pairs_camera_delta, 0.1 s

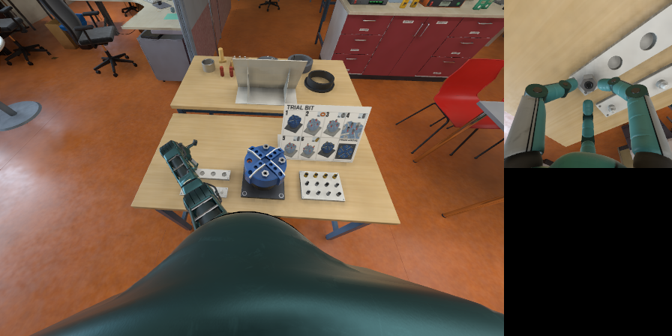R -330 0 870, 0 52 85, 35 80 -49, 37, tips 0 -27 152, 23 13 152, -23 13 152. Camera 801, 0 -53 -85

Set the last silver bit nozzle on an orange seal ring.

position x=+2 y=+6 z=+6 grip=+4 thumb thumb_x=+0 thumb_y=-1 thumb_z=+0 index index_x=+2 index_y=+1 index_z=+1 middle middle_x=-2 middle_y=+1 middle_z=+0
